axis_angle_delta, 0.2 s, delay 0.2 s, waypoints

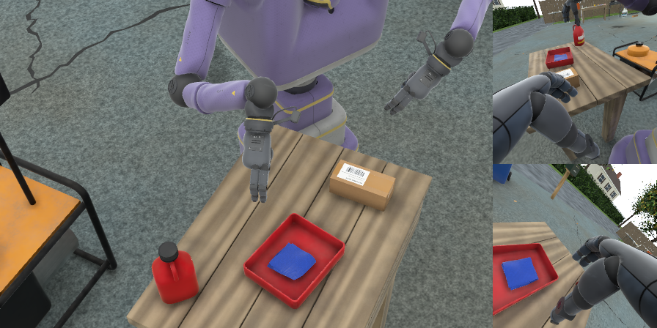R 499 -435 1004, 13 -12 -98, 73 -66 18, 79, tips 17 -7 105, 26 87 106, 7 87 106. L 410 44 939, -45 -23 -86, -48 88 1, 79, tips 17 7 105, 26 -87 107, 7 -87 107. Camera 1289 -881 2112, -58 30 -75, 52 85 -6

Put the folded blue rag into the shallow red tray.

done
